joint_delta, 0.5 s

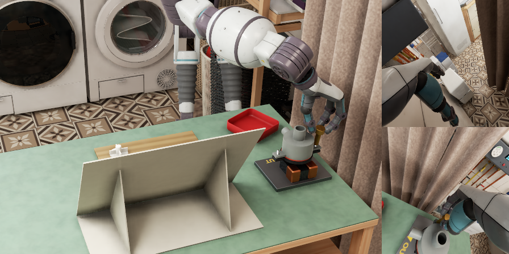R joints 94 0 -70 37 100 -77 -70, 852 156 144, 0 0 -100, -19 98 0, 15, tips 20 41 152, 34 71 153, 9 80 155. L joints 34 46 37 87 49 -95 -27, 572 775 199, 0 0 -100, -100 0 0, 119, tips 21 13 152, 30 -130 154, 6 -130 154. Torso joints 515. Camera 2231 -368 1035, -84 11 -53, 12 99 2

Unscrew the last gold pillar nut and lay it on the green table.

R527519492540516488539486t500515495i500499500m500486494
